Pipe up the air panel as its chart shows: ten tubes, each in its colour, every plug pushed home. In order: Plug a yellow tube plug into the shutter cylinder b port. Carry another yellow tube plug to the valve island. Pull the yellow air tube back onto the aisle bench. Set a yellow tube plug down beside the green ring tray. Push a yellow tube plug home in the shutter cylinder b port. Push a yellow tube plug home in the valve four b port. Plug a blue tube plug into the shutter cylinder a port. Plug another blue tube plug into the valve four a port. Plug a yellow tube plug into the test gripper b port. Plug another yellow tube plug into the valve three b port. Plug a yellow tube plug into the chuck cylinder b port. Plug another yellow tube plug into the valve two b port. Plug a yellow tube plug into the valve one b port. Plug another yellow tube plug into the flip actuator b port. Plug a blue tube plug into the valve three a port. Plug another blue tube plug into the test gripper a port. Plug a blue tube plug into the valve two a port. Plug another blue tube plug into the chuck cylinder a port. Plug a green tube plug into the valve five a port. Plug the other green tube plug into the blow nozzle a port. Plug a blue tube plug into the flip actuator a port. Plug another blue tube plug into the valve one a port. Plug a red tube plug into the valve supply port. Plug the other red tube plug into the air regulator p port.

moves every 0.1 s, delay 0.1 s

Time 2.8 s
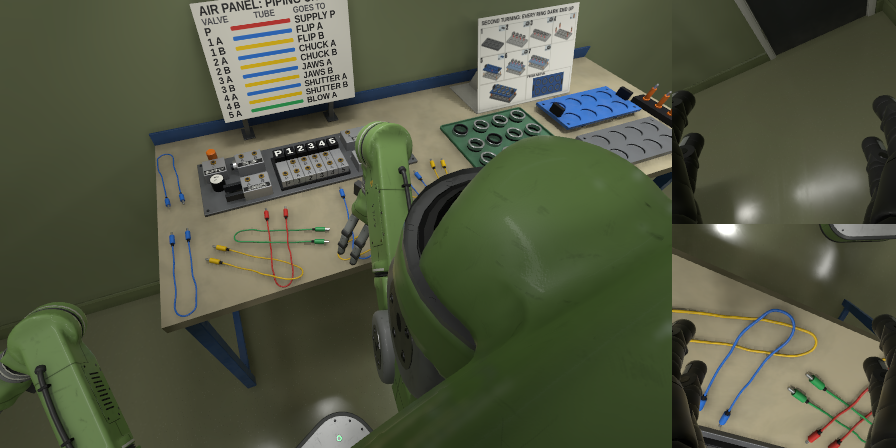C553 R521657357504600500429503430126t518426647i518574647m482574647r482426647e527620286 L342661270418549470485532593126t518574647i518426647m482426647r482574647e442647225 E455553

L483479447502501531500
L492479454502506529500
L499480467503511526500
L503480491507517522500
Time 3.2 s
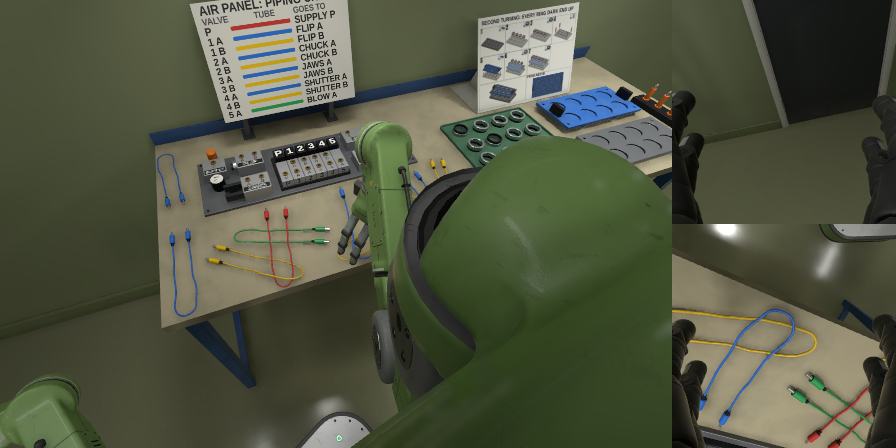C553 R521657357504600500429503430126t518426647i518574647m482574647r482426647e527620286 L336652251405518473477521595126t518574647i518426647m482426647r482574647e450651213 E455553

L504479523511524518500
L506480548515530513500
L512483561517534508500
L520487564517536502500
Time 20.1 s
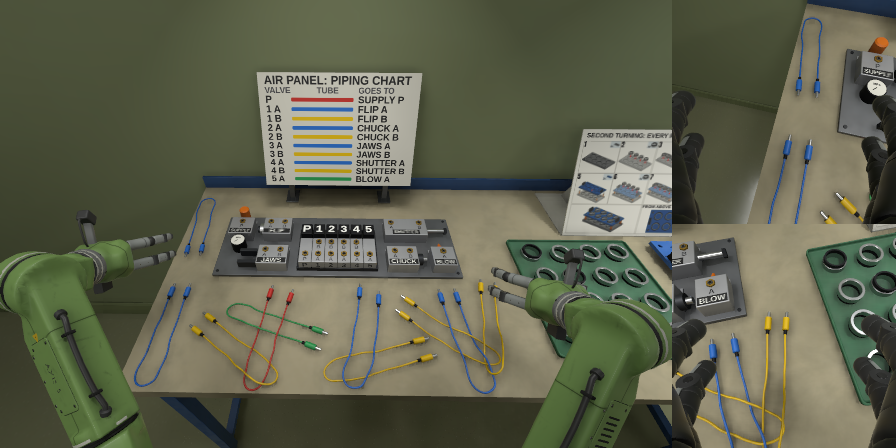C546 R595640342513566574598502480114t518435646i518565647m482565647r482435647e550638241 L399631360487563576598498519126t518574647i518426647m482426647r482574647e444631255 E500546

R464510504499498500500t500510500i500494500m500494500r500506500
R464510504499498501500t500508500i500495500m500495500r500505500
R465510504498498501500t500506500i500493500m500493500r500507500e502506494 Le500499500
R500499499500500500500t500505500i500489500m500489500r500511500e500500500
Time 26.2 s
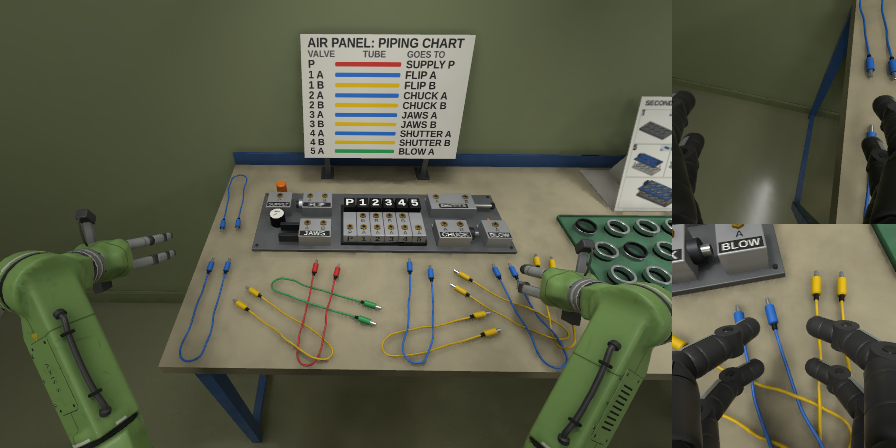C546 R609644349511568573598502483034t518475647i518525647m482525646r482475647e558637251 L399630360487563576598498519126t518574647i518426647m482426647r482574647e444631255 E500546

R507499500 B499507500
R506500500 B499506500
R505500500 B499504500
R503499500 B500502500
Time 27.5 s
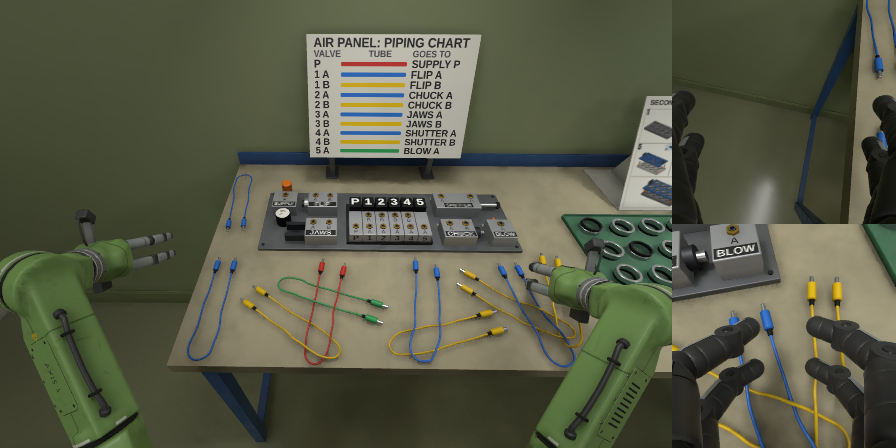C546 R614644351513565575598502481033t518475647i518525647m482525646r482476647e559638252 L399630360487563576598498519126t518574647i518426647m482426647r482574647e444631256 E500546

R519505514511503498500t500501500i500499500m500499500
R518505512511503497500
R517504513511503497500t500504499i500494499m500495499r500506499
R517505514511503497500t500501500i500499500m500499500r500501500
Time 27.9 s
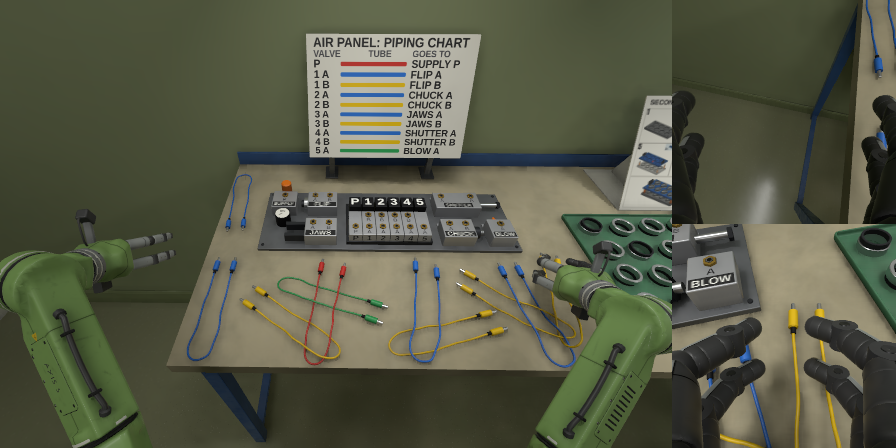C546 R621646358518553583598502478031t518477647i518523647m482524646r482476647e560641253 L399630360487563576598498519126t518574647i518426647m482426647r482574647e444631255 E500546

R518504514511503497500
R518504513511504497500
R515504511510503497500
R512503509508502497500
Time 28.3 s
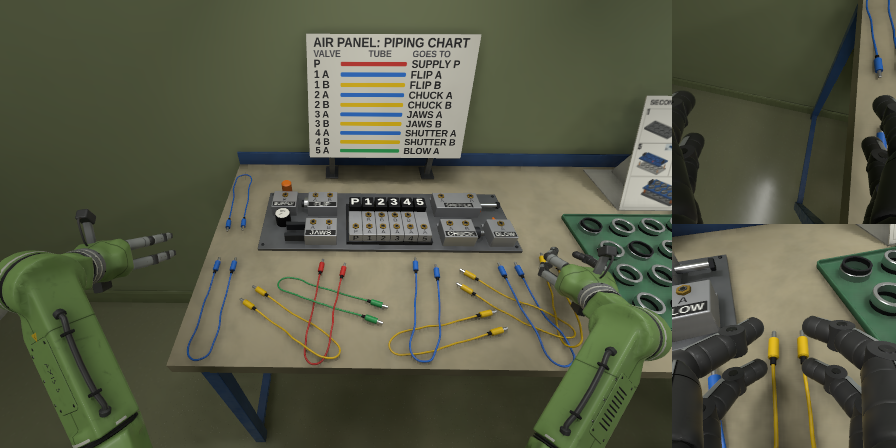C546 R629648364523539589597502474028t518478647i518522646m482522646r482478646e561643254 L399630360487563576598498519126t518574647i518426647m482426647r482574647e444631255 E500546

R507501505
hold
R500499499501501500500
hold
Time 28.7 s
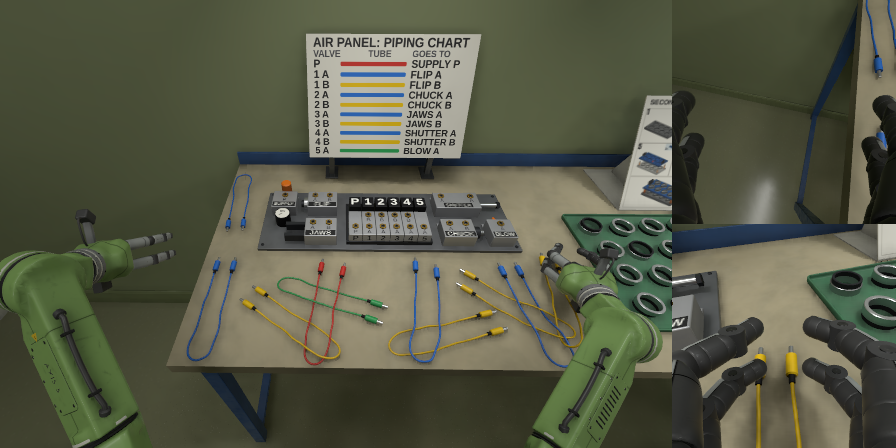C546 R632648367526532591596501473028t518478647i518522646m482522646r482478646e562644255 L399630360487563576598498519126t518574647i518426647m482426647r482574647e443631255 E500546

hold
R503503502502500499500t500502500i500498500m500498500r500502500
R506506505503500499500t500504499i500495499m500495499r500505499
R506509505503501499500t500512496i500483494m500483494r500517494
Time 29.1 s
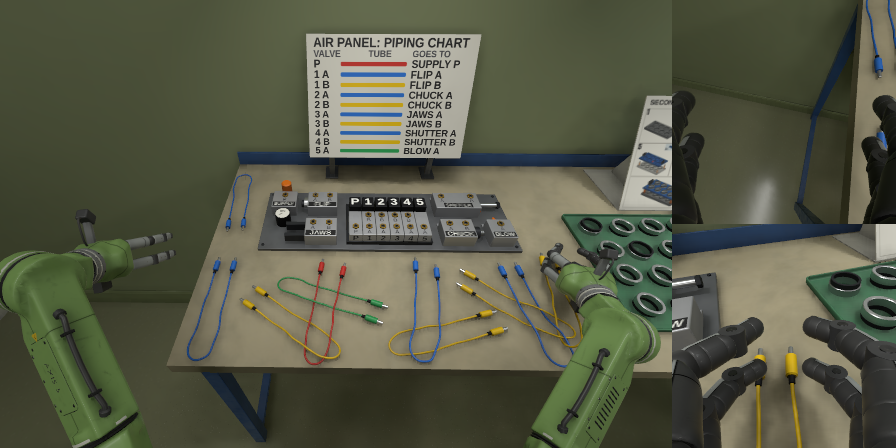C546 R633649367526531592596501472028t518478647i518522646m482522646r482478646e562644255 L399630360487563576598498519126t518574647i518426647m482426647r482574647e444631255 E500546

R505510504503501499500t500502500i500498500m500498500r500502500
R503510503t500507498i500490497m500490497r500510497
R501508501t500495502i500507503m500507503r500493503
R500507500i500506502
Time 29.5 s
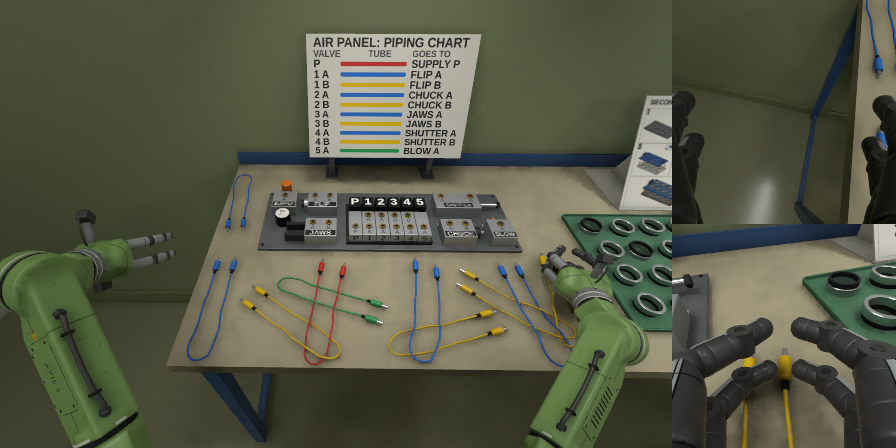C546 R635653370527527592596501471012t518485645i518513644m482513644r482487644e563645256 L399630360487563576598498519126t518574647i518426647m482426647r482574647e443631255 E500546

R500505500
hold
hold
Rr500497501
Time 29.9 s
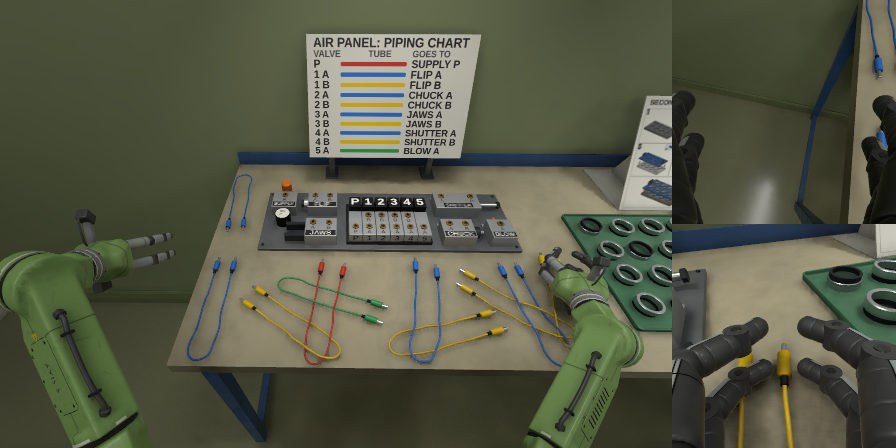C546 R635655370527527592596501471021t518481646i518518646m482518646r482483646e563646256 L399630360487563576598498519126t518574647i518426647m482426647r482574647e444631256 E500546

hold
hold
Rr500497500
hold
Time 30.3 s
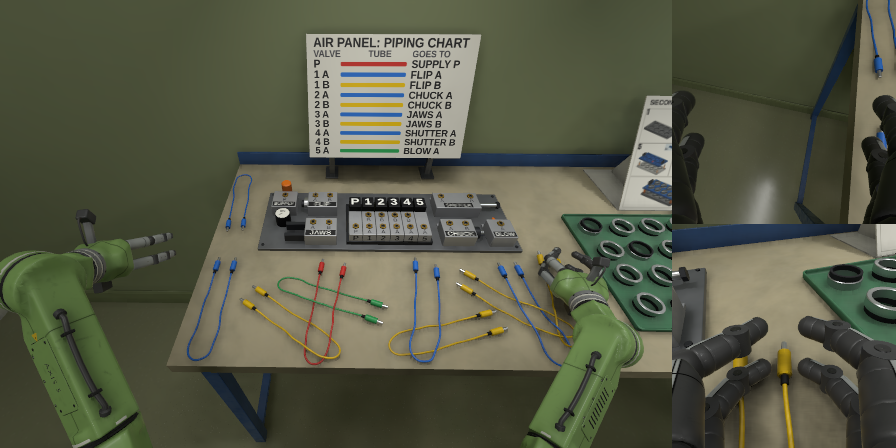C546 R635655370527527592596501471022t518481646i518519646m482519646r482481647e563646256 L399630360487563576598498519126t518574647i518426647m482426647r482574647e444631256 E500546

hold
Rr500498501
hold
hold
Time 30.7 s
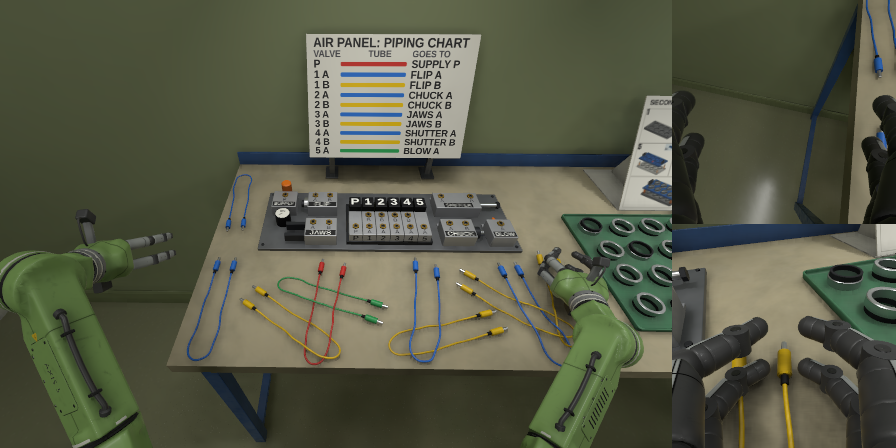C546 R635655370527527592596501471022t518481646i518519646m482519646r482480646e563646256 L399630360487563576598498519126t518574647i518426647m482426647r482574647e444631256 E500546

hold
hold
R500501500
R500502500
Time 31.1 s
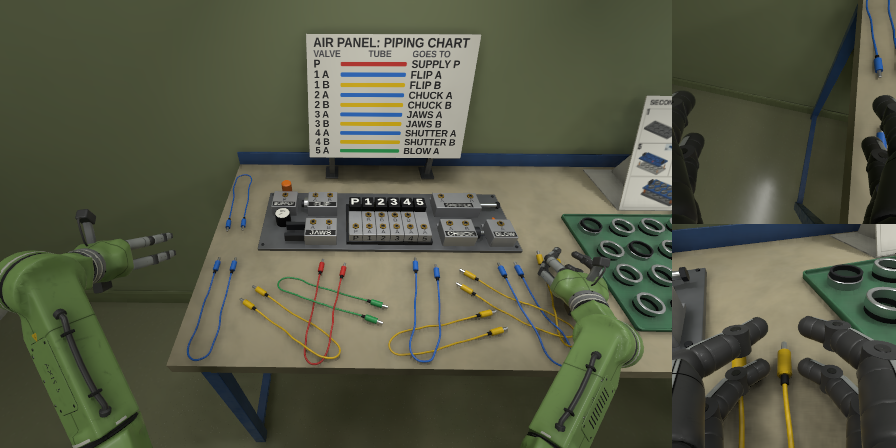C546 R635655370527527592596501471022t518481646i518519646m482519646r482480647e563646256 L399630360487563576598498519126t518574647i518426647m482426647r482574647e444631256 E500546

R500502499
Rr500499500
hold
Rr500500501
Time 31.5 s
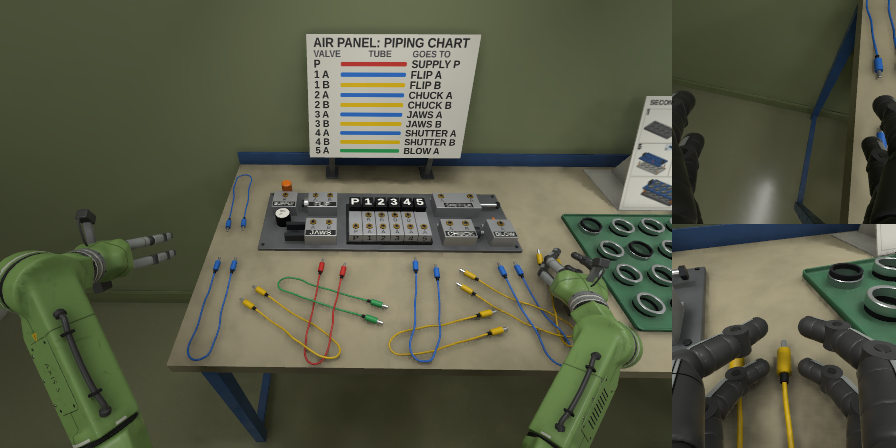C545 R635656370527527592596501471022t518481646i518519646m482519646r482480647e563646256 L399630360487563576598498519126t518574647i518426647m482426647r482574647e444631256 E500546

hold
R499501500
R500503500
R500503500r500500499
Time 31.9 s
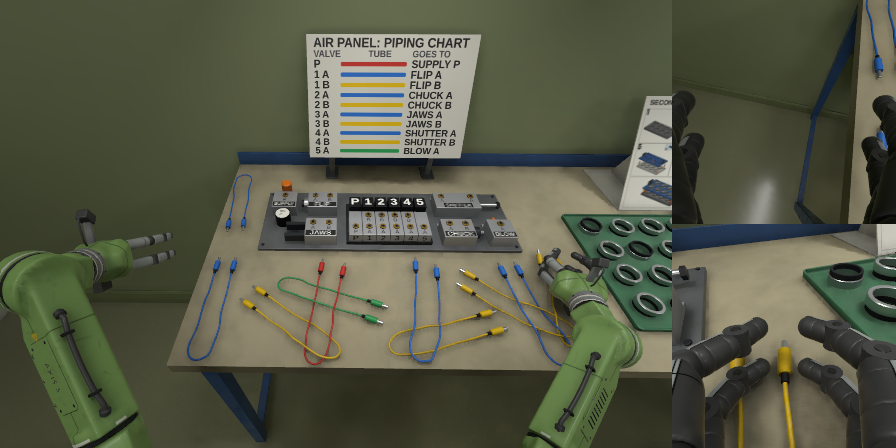C545 R635656370527527592596501471022t518481646i518519646m482519646r482481647e563646256 L399630360487563576598498519126t518574647i518426647m482426647r482574647e444631256 E500546

hold
hold
hold
hold
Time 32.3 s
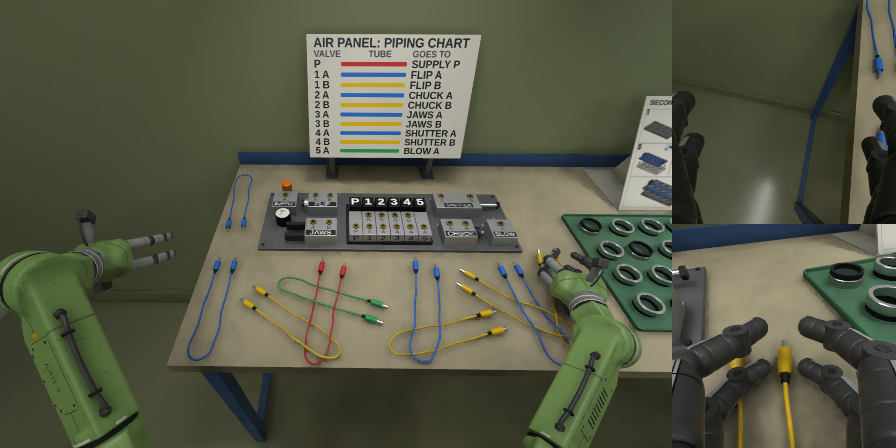C545 R635656370527527592596502471022t518481646i518519646m482519646r482481646e564646256 L399630360487563576598498519126t518574647i518426647m482426647r482574647e444631256 E500546

R500501499
Rt500502500i500498500m500498500r500502500
Rt500505500i500496500m500496500r500504500
Ri500496500m500496500
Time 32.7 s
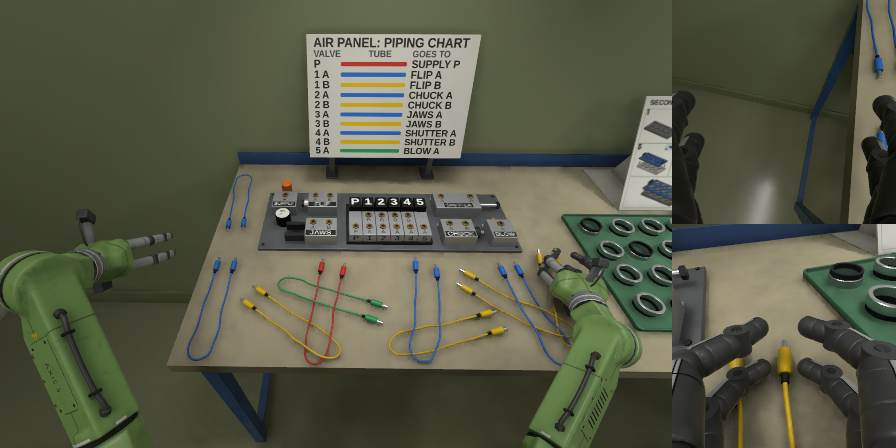C546 R635656370527527592596502471020t518482646i518518646m482518646r482482646e564646256 L399630360487563576598498519126t518574647i518426647m482426647r482574647e444631256 E500546

Rt500505500i500496500m500496500r500504500
R500500499t500504500i500496500m500496500r500504500
Rt500502499i500497499m500497499r500502499
Rt500509496i500486494m500486494r500513494
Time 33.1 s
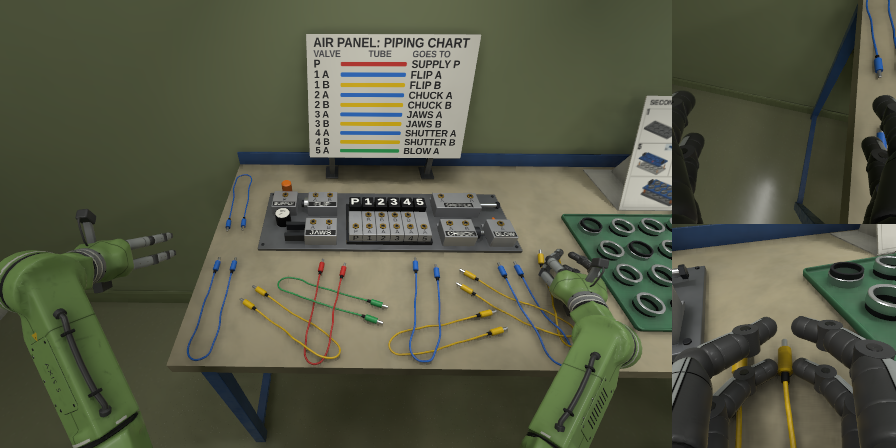C546 R635656370527527592596501471009t518488646i518513646m482514647r482487646e563646256 L399630360487563576598498519126t518574647i518426647m482426647r482574647e444631256 E500546

Rt500516492i500476488m500475487r500524488
Rt500519490i500474485m500470483r500529484
Rt500515492i500479488m500471484r500528485
Rt500514493i500481490m500473486r500526487
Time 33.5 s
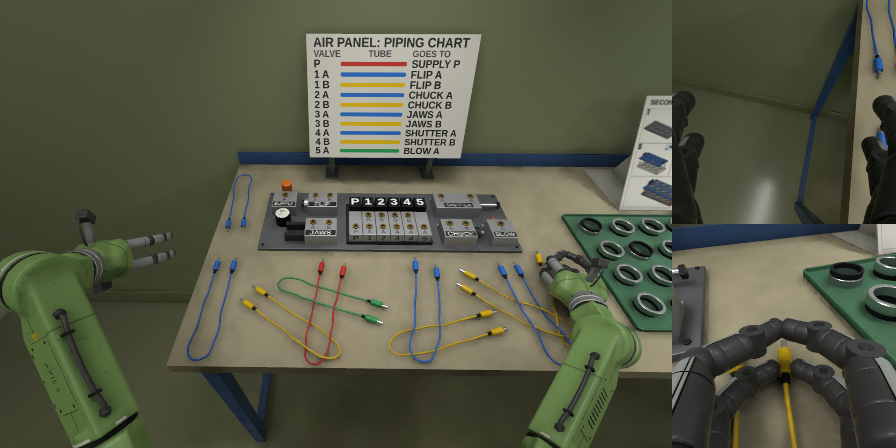C546 R635656370527527592596501471000t518494644i518504643m482511645r482490645e563646256 L399630360487563576598498519126t518574647i518426647m482426647r482574647e444631255 E500546

Rt500512494i500483491m500475487r500524488
Ri500484492m500476489r500523489
Rt500510495i500485493m500477490r500521490
Ri500486493m500479490r500520490
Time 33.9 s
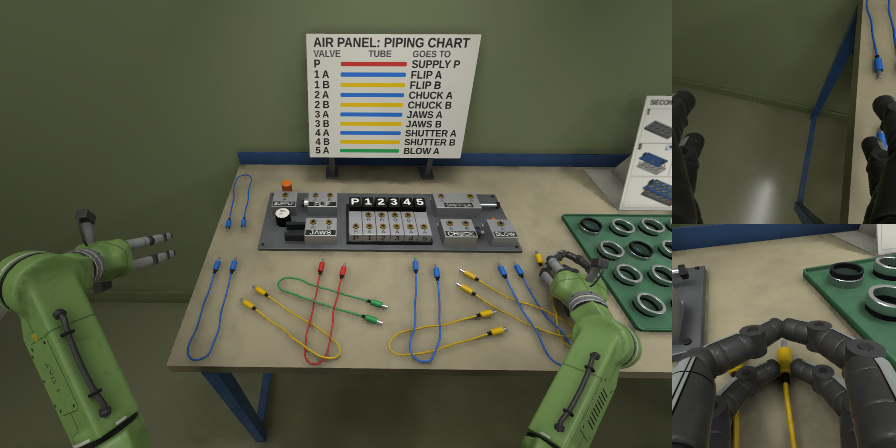C546 R635656370527527592596501471000t518494644i518505643m482511646r482489645e563646256 L399630360487563576598498519126t518574647i518426647m482426647r482574647e444631255 E500546

Rt500508496i500488494m500481491r500518492
R500497500t500507497i500490495m500482492r500517493
R500494500i500491496m500484493r500516494
R500489500t500506498i500492497r500515494
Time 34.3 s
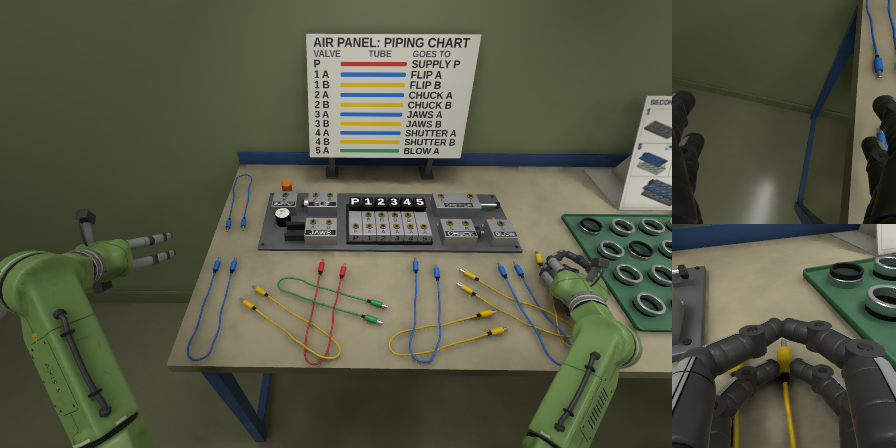C546 R635656370527527592596501471000t518493644i518505643m482511646r482489646e563646256 L399630360487563576598498519126t518574647i518426647m482426647r482574647e444631255 E500546

R500485499t500496502i500506503m500499501r500500501
R500485500499500500500
R499486500r500501500
R499487501498500501500
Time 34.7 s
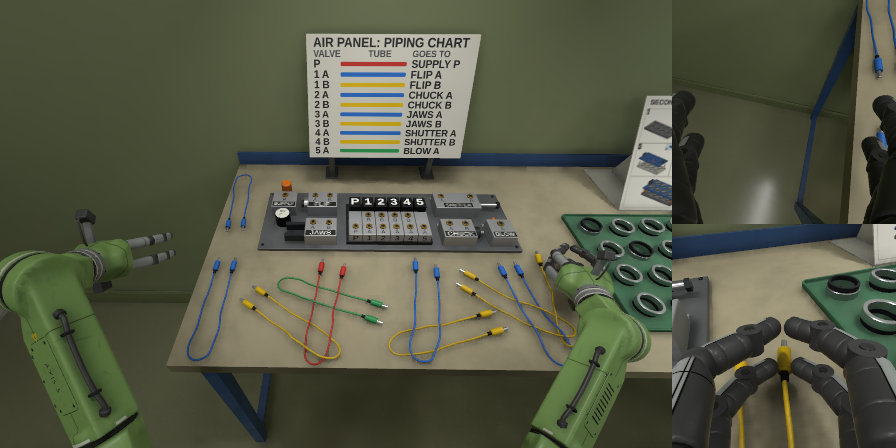C546 R635650370527528592596501471004t518490646i518510646m482513648r482487647e564644257 L399630360487563576598498519126t518574647i518426647m482426647r482574647e444631255 E500546

R499487501497500501500r500503499
R499487502497499501500m500497498
R499487502496500501500m500496498r500504499
R499488501496500501500
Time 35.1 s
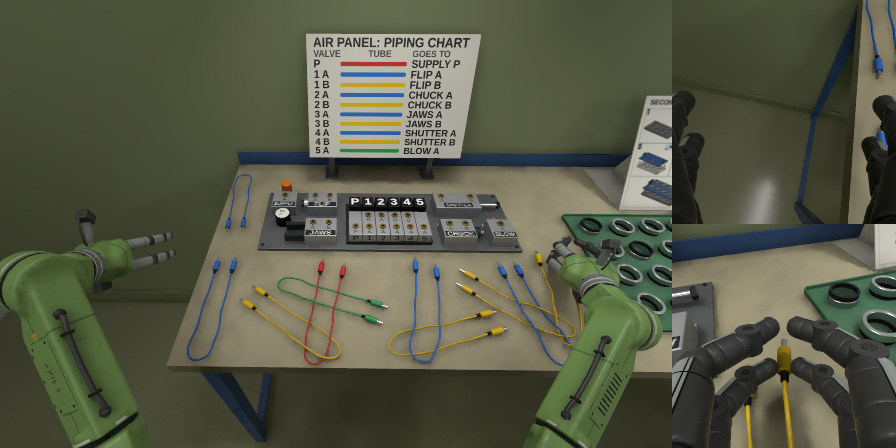C546 R635646371526532591596501472005t518490646i518510646m482512647r482487647e565643258 L399630360487563576598498519126t518574647i518426647m482426647r482574647e444631255 E500546

R499491500497500501500
R499495500r500505498
Rm500496498
Rm500495498
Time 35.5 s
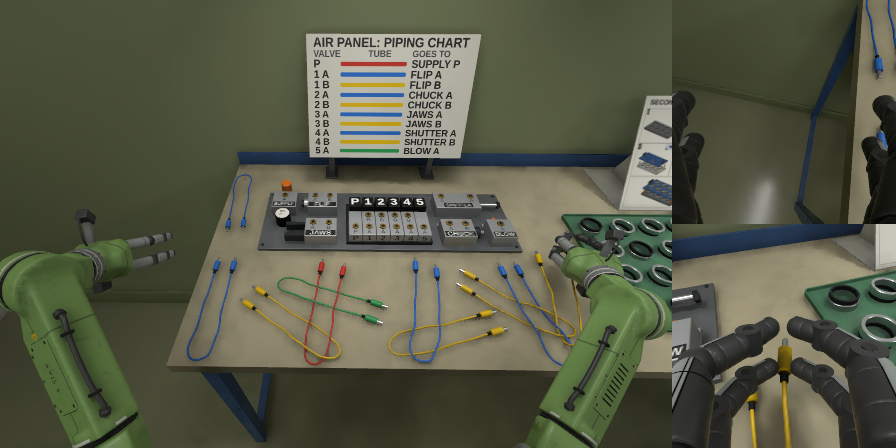C546 R634643372526535590596501471005t518490646i518510646m482512647r482488647e566641260 L399630360487563576598498519126t518574647i518426647m482426647r482574647e444631255 E500546

Rr500505498
hold
hold
R499497501498499498500m500494498r500506498
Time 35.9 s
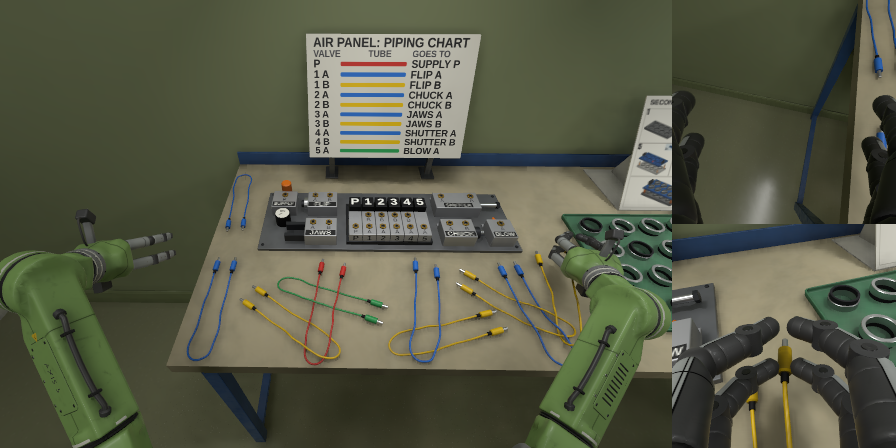C546 R634643372526535590596501472005t518490646i518510646m482512647r482488647e566641260 L399630360487563576598498519126t518574647i518426647m482426647r482574647e444631255 E500546

R498495504496497495500
R496493506494496491500
R494492508492495489500m500493498
R494489509491493488500
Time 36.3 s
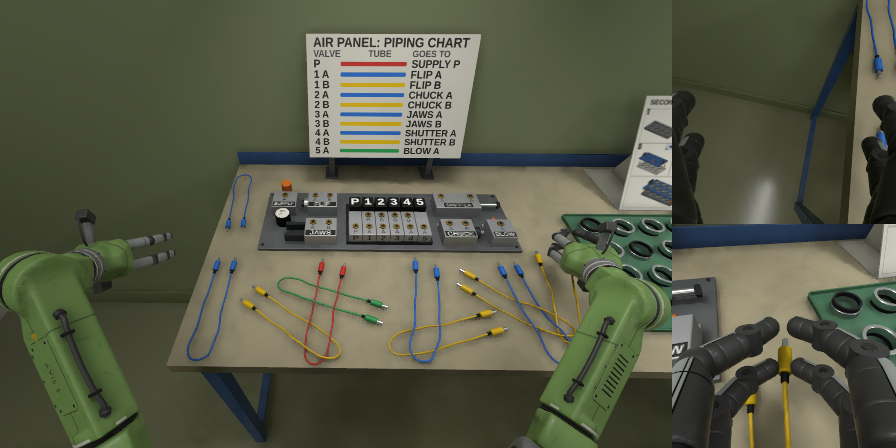C546 R633641374526539588597491476005t518490646i518510646m482512647r482488647e567640262 L399630360487563576598498519126t518574647i518426647m482426647r482574647e443631255 E500546

R494489509490492488500r500507498
R494490509490492488500
R493490509490492488500m500493497
R492490509491492488500r500507497
